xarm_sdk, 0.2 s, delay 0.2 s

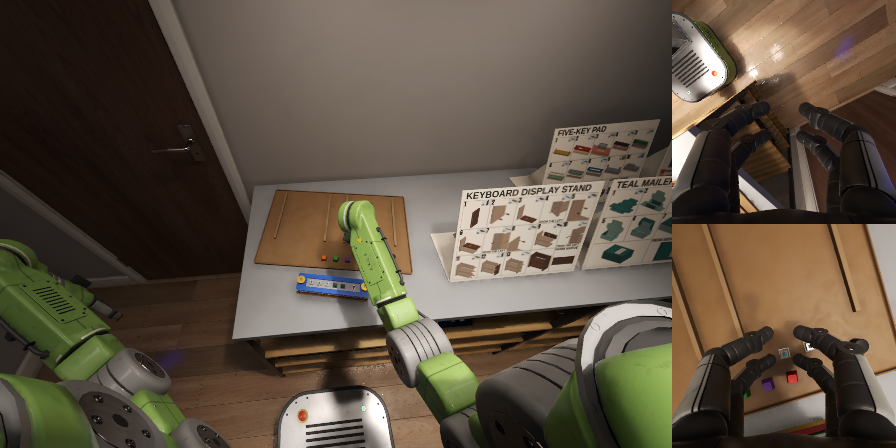R 582 -139 56, 35 -18 -92, -44 -90 1, 21, tips 18 -18 146, 18 18 146, -18 18 147, -18 -18 146. L 363 534 139, 0 0 -100, 54 84 0, 31, tips 18 23 147, 18 -23 147, -18 -24 146, -18 23 146. Base. Head -6 52. Camera 108 -6 767, 61 -6 -79, -10 -100 0
right.set_servo_cartesian([581.8, -139.4, 56.3, 179.6, -23.3, -26.0])
right.set_gripper_position(140)
right.move_thumb(18.2, -18.3, 146.2)
right.move_index(18.4, 18.4, 146.4)
right.move_middle(-18.4, 17.7, 146.6)
right.move_ring(-18.4, -17.7, 146.3)
left.set_servo_cartesian([363.1, 534.4, 139.0, 179.9, 0.0, 147.6])
left.set_gripper_position(208)
left.move_thumb(18.4, 23.4, 146.7)
left.move_index(18.4, -23.4, 147.0)
left.move_middle(-18.4, -23.6, 146.4)
left.move_ring(-18.4, 23.0, 146.2)
base.move(0.0, 0.0, 0.0)
head.move(-5.5, 52.1)

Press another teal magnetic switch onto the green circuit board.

right.set_servo_cartesian([583.1, -139.3, 52.2, 179.9, -24.0, -25.4])
right.move_thumb(18.2, -19.1, 146.7)
right.move_index(18.4, 18.2, 146.2)
right.move_ring(-18.4, -17.9, 146.1)
left.set_servo_cartesian([363.1, 534.8, 138.7, 179.9, 0.0, 147.6])
left.move_thumb(19.1, 23.4, 146.6)
left.move_index(18.4, -23.3, 147.0)
left.move_middle(-18.4, -23.7, 146.3)
left.move_ring(-18.4, 23.3, 146.3)
head.move(-5.6, 52.0)
